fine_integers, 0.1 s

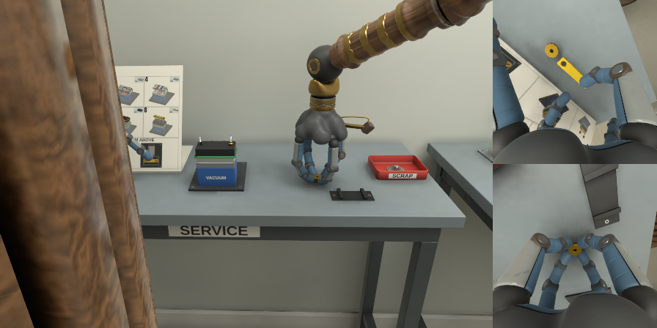R 614 -470 20, 0 0 -100, -29 96 0, 21, tips 0 -20 177, 21 0 178, 0 21 177, -20 -1 178. L 679 105 55, 0 0 -100, -100 3 0, 32, tips 0 26 163, 146 0 157, 0 -26 163, -142 0 161. Base. Camera -231 -221 465, 90 -7 -43, -9 -100 -2
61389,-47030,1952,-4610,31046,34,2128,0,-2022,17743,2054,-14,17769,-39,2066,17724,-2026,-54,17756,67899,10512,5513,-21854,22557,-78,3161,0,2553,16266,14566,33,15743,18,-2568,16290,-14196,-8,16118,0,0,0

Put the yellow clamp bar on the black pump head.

61379,-47029,1980,-4610,31046,32,635,0,-241,16717,-538,-120,16186,-43,-433,16183,674,-129,16058,67792,10493,4440,-21855,22557,-81,3166,0,2545,16267,14581,49,15742,18,-2566,16244,-14516,-8,15800,1,2,-2
